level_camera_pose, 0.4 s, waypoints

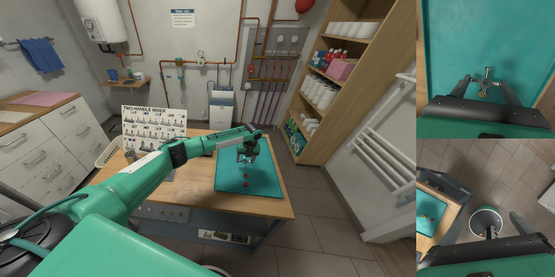R 520 342 112, 0 100 0, 57 0 -82, 110. L 206 604 514, 0 100 0, 100 0 -8, 71. Base. Camera 1484, 0 65 76, 100 0 0
R630586278500600500557500418110 L552651379500600500600500492071 B500500500

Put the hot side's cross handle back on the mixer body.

L544636379500600500600500492066
